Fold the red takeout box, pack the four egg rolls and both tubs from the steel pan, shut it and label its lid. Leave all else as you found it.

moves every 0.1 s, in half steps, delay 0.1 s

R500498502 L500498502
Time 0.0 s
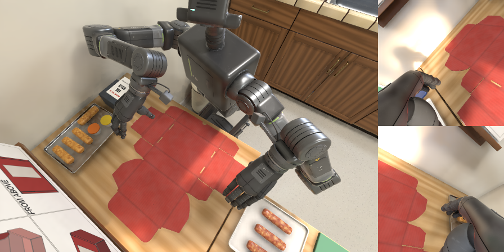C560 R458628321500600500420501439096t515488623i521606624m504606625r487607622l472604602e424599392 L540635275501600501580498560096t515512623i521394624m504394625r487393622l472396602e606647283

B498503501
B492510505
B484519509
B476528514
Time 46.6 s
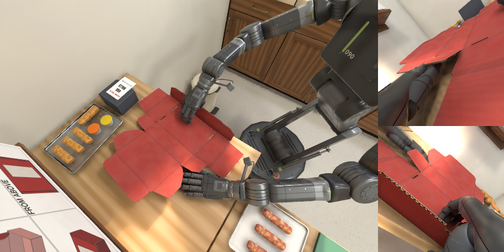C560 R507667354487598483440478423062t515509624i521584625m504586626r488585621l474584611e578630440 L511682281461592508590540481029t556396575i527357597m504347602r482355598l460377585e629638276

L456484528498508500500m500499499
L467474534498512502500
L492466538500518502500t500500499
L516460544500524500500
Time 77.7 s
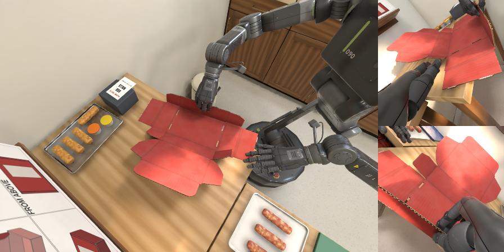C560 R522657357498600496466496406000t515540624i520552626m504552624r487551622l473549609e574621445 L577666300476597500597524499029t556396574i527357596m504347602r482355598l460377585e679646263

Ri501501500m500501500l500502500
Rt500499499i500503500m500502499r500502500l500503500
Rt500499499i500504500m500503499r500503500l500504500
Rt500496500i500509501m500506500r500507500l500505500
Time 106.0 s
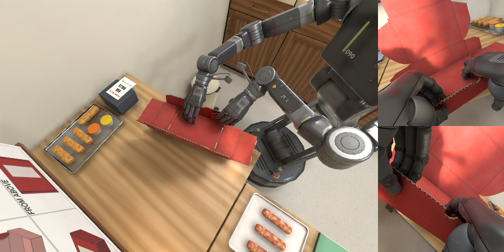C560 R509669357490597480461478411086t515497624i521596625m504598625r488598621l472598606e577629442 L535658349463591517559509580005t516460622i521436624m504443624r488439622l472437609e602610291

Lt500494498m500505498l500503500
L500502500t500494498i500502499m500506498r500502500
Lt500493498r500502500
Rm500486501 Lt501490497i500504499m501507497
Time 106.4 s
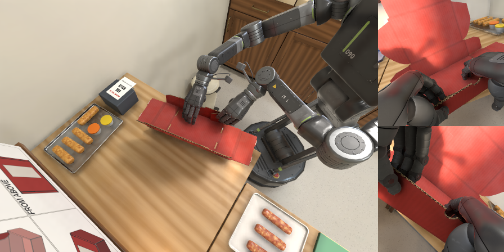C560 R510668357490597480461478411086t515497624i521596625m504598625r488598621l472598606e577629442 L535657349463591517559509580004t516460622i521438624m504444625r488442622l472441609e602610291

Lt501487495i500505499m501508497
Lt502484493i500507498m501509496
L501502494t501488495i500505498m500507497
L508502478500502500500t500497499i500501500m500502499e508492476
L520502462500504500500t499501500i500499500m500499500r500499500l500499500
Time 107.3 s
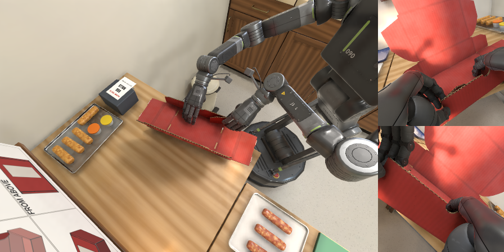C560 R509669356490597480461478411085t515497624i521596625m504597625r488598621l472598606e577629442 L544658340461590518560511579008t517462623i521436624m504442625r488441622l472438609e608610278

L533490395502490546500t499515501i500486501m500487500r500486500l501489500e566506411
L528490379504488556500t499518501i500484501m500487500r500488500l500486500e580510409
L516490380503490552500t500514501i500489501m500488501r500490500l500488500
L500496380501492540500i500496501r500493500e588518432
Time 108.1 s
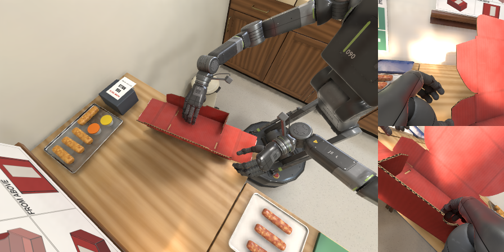C560 R509668356490597480461478411085t515497624i521596625m504597625r488598621l472598606e577629442 L545656297422561513541534585046t515483624i521420625m504423626r488423622l472420609e634612252

L439508466508500497500i500501500e495506505
L439502498511500494500
L461500511
hold
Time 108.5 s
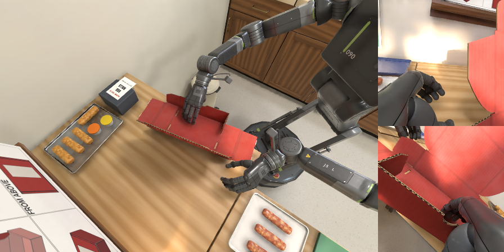C560 R509668356490597480461478411085t515497624i521596625m504597625r488598621l472598606e577629442 L533658288423562517542529586045t515484624i521423626m504423626r488422622l472420609e634612252

hold
Rm500487501
hold
hold
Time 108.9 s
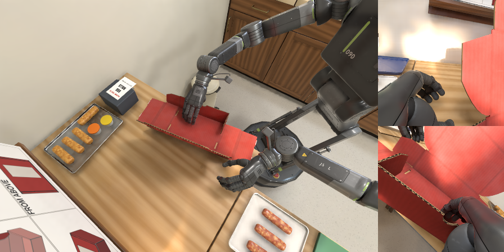C560 R509668356490597480461478411085t515497624i521596625m504597625r488598621l472598606e577629442 L531658289424562517542528587046t515484624i521423626m504423626r488422622l472420609e633612253

Rm501488501 L496500503
hold
L498500502
hold
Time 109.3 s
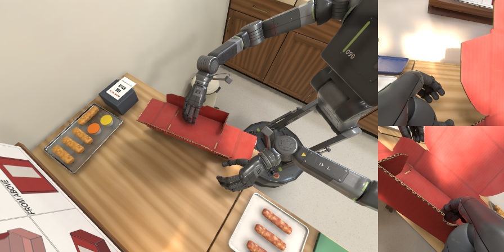C560 R509669356490597480461478411085t515497624i521596625m504597625r488598621l472598606e577629442 L531658289424562517542528587046t515484624i521423626m504423626r488422622l472420609e633612253

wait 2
Le513524504
Le526548508
Rm501489502 L500500500e530556511
Le529556513
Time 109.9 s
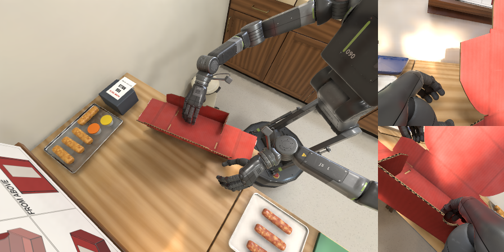C560 R509669356490597480461478411085t515497624i521596625m504597625r488598621l472598606e577629442 L531658289424562517542527587046t515484624i521423626m504423626r488422622l472420609e637620254

Le527554518
Le526556522
Le527554526
Rm500488502 Le526556530
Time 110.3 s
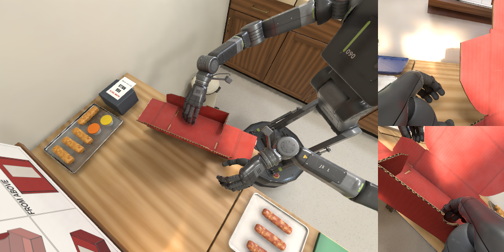C560 R509668357490597480461478411085t515497624i521596625m504597625r488598621l472598606e577629442 L531657289424562517542527587046t515484624i521423626m504423626r488422622l472420609e641629257

Le524554534
Le523554539
Le522552543
Le521552549
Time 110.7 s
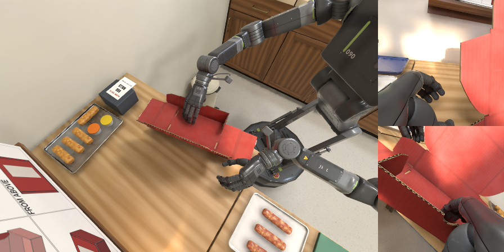C560 R510668356490597480461478411085t515497624i521596625m504597625r488598621l472598606e577629442 L531658289424562517542527587046t515484624i521423626m504423626r488422622l472420609e646640264

Le519550552
Le513532538
Rm501488501
hold
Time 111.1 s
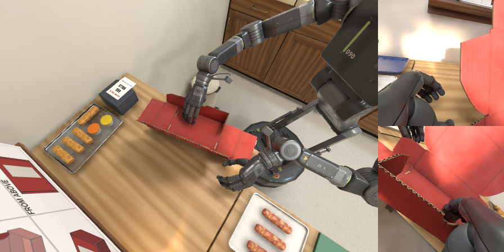C560 R510668357490597480461478411086t515497624i521596625m504597625r488598621l472598606e577629442 L531658289424562517542527587046t515484624i521423626m504423626r488422622l472420609e650649273

hold
hold
L505500517515500493500
L512500534530500487500
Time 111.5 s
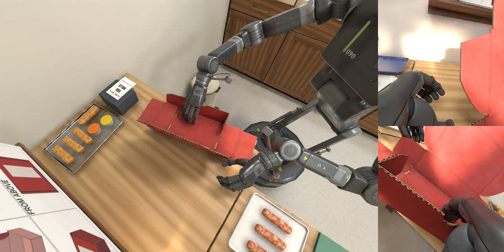C560 R509669356490597480461478411085t515497624i521596625m504597625r488598621l472598606e577629442 L531658289424562517542527587046t515484624i521423626m504423626r488422622l472420609e650649274

L514500546536500484500
L512500549534500484500
L507500550532500484500
L498498549530500487500
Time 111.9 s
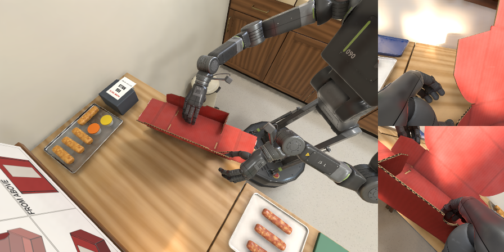C560 R509669356490597480461478411085t515497624i521596625m504597625r488598621l472598606e577629442 L534658298430564531543503590046t515484624i521423626m504423626r488422622l472420609e648650276

L484496549523500492500e470502524
L472496549514500498500
Rm502489502 L460498541509500505500
L454498528508498511500
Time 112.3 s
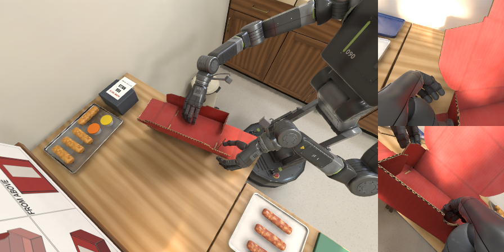C560 R509669356490597480461478411085t515497624i521596625m504597625r488598621l472598606e577629442 L531657310434561543543484589045t515483624i521423626m504423626r488422622l472420609e641651284

L450502515506498511500t501502501
L451506509504498511500
Rm501488502 L468504503
L486500502i500501500
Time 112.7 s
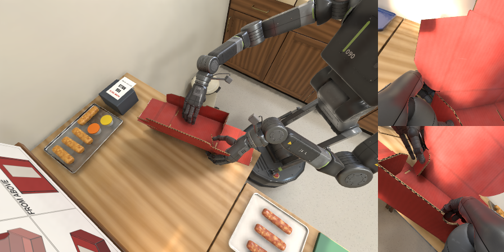C560 R509669357490597480461478411086t515497624i521596625m504598625r488598621l472598606e577629442 L521658313428554544543484589047t515485625i521422626m504423626r488422622l472420609e637651289

L494498501500500500500
Rm501487501 Lt501499500
Rm501486501 Lm500503500r500503500l500502500
Lm500505500r500505500l500504500
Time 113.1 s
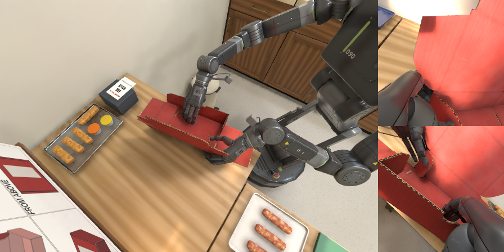C560 R509669357490597480461478411086t515497624i521596625m504598625r488598621l472598606e577629442 L521657313428553544542484589047t515485625i521423626m504423626r488422622l472420609e637652289

Rm502486501 Lt500499500m500506500r500505500
Rm502486501 Lm500506500r500505500l501504500
Lm500506500r500505500l501504500
Rm502485501 Lt501494499i500503499m500502499l500505500
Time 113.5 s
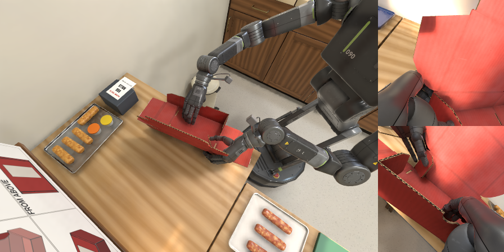C560 R509669356490597480461478411086t515497624i521596625m504598625r488598621l472598606e577629442 L521657313428553544542484589044t514485625i521423626m504429626r488429622l472425609e637652289

L498500502t502481496i500510498m500504498
Lt503469492i500515497m500507497r500504499
Lt502471491i500514497m501510496r500506498
Rm502485501 Lt501480493i500515497m501514496r500508498l500502500
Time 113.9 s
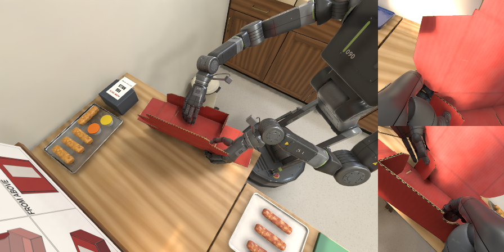C560 R509669356490597480461478411086t515497624i521596625m504598625r488598621l472598606e577629442 L521658313428553544542484589012t516460619i521433624m504433624r488433621l472429609e637652289

Lt500489497i500514497m501514496r500507498l500507500
Lt500494499m500512497r500506499l500507500
Lt500493498i499509498m500511497r500505499l501507500
Lt501490497i499509498m500512497r501506499l501506500
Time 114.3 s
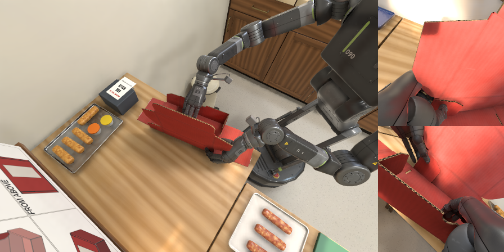C560 R509669356490597480461478411085t515497624i521596625m504597625r488598621l472598606e577629442 L521658313428553544542484589002t516457619i521440623m504439624r488438620l472435610e637652289

Li499510497m500512496r501506498
L505498503500502498500t501492497i500506498m500508497r500504499l500502500
L524498496497504494500t500497499i500501500m500502499r500500499l500498500
L545498488496506489500t500500499i500498500m501499499r500498500l500496500e524496463
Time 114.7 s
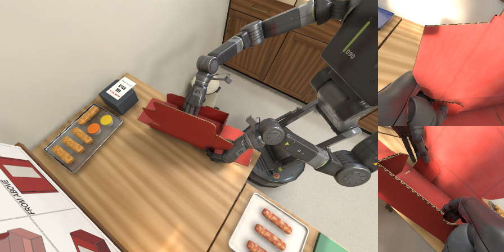C560 R509669356490597480461478411085t515497624i521596625m505596625r488598621l472598606e577629442 L521657313429554544543484589001t515458620i520442623m504441625r488439620l473440610e637651289

L555498478493506485500t500501499m500497499r500497500l500496500
L561496477485506486500i500498499m500497499r500496501l500496500
Rm500487502 L566488497464512494500t500503500i500498500m500497500r500496500l500496500
Rm500487502 L574480518441518502500t500512503i500490501m500491501r500492501l500491500
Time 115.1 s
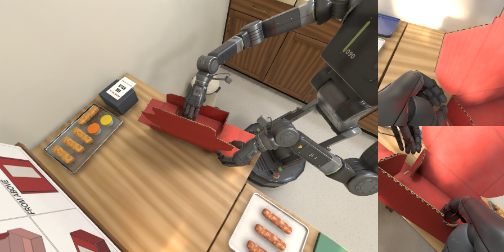C560 R509669356490597480461478411085t515497624i521596625m505596625r488598621l472598606e577629442 L533657309436564542546488588005t515459619i520439623m504438624r488436621l473435610e642651282

L576476527432520506500t500519504i500486502m500487501r500489501l501488500e533494466
Rm500488502 L578480527432522508500t500519504m500488501r500490501l500489500e536490463
R507532507 L577496521441530512500t500513503i501493501r500493500l500493499e557488452
R510532508m500488502 L578514515450538517500t500507501e577482440
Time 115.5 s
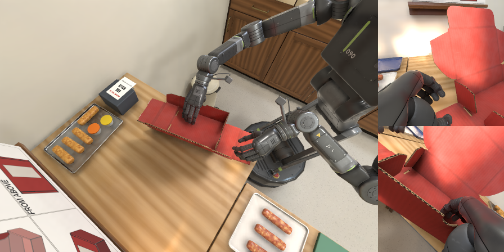C560 R510668357490597480461478411085t515497624i521596625m505596625r488598621l472598606e577629442 L550653314437575518558531575037t515477624i521426625m504425625r488425622l473423610e650650274

R510532510 L577524513454540518500t500504500l500499500e584474437
R508532511m500487501 L576526515454542518500t500502500i500499500e582468443
R508532511 L574526520454542516500e576462448
R508530513m500486501 L574526520456540516500e569458454
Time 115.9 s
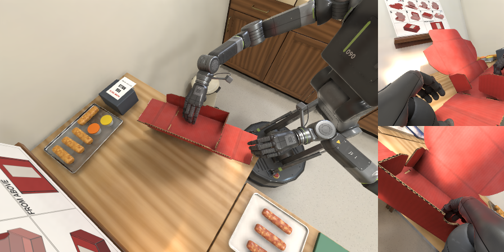C560 R510669357490597480461478411086t515497624i521596625m504598626r488598621l472598606e578629443 L567658316431572512569560540044t515483624i521424625m504423625r488423621l473421609e666645262

R508530513m500485501 L574526520456540518500
R508530513m500483501 L570532518458538515500
R508530513 L551550515468530512500
R509530515i501500500m501481500 L531566513479520508500
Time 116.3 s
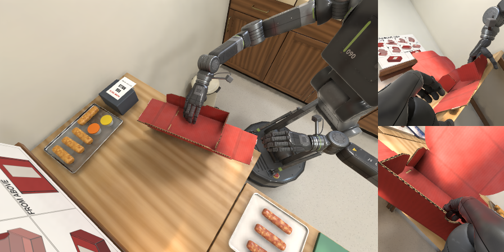C560 R511669358490598480461478411088t515497624i520597625m503601625r488598621l472598606e578629443 L582664320426567509567574499044t515483624i521423625m504423625r488423621l473421609e680636254

R509528515m502480500 L512576508490510504500e506514511
R509528515m502478500 L501568506
Rm502477500 L496540503
Ri500499501
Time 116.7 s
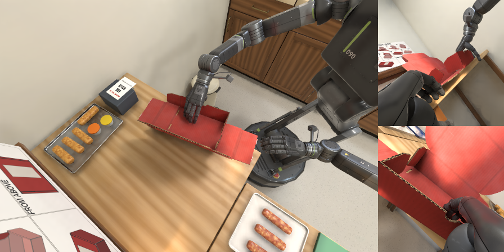C560 R511669358490598480461478411088t515497624i521597625m503602625r488598621l472598606e578629444 L585679321425565510565576490044t515483624i521423625m504423625r488423621l473421609e683638256

Rm502476500
Rm502475499
Rm502475499
Ri500498500m502475499
Rm501476499
Rm501476500 L496498501
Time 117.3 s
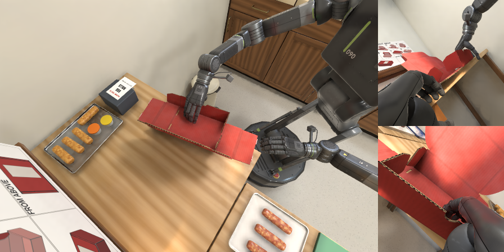C560 R511669359490598480461478411086t515497624i521597626m504598624r488598621l472598606e578629444 L585679321425565510565576491044t515483624i521423625m504423625r488423621l473421609e683639256

Rm501476500
hold
hold
L488498512500486500500
L477498522500474500500
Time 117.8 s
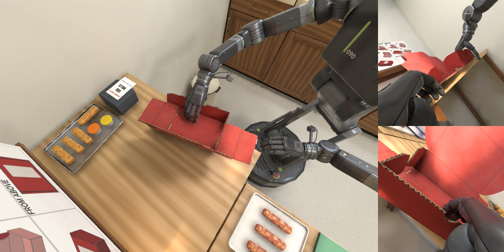C560 R511669358490598480461478411085t515497624i521596626m504597625r488598621l472598606e578629444 L585679321425565510565576491044t515483624i521423625m504423625r488423621l473421609e683639256

Rm501477500 L466496528500480500500
L460490525
L470474515
R510532508i500501500 L481458509498500502500m500496501
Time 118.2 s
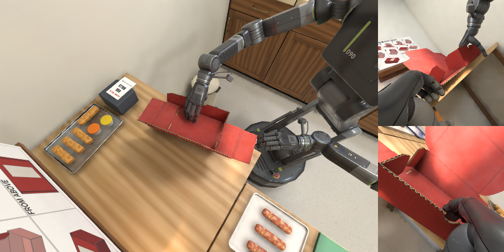C560 R511668359490598480461478411084t515497624i521596626m503595625r488598621l472598606e578629444 L579678325424565501565576499042t515483624i521425625m504427625r488423621l473421609e679647264

Rm503481500 L485450505498500502500i500496500
Rm503483500 L485450505498502502500i500495500m500494501e484492489
L482452503500504502500e481488485
Rm503484500 L480454499500506500500
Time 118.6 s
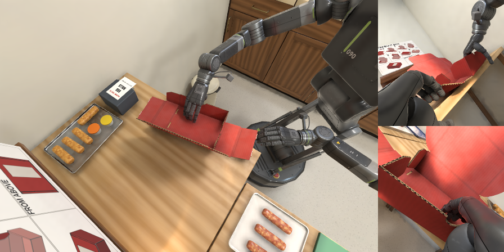C560 R511668359489597480460478411083t515497624i521597626m503593625r488598621l472598606e578629445 L577669326423563500563577499043t515483624i521425625m504424625r488423621l473421609e677647264

Rm503485501 L475454498500508500500i501497501
Rm503486501 L473454499500508500500
L471456499500508500500i500498501m501500500
Rm503487501 L467458500500510500500m500502500
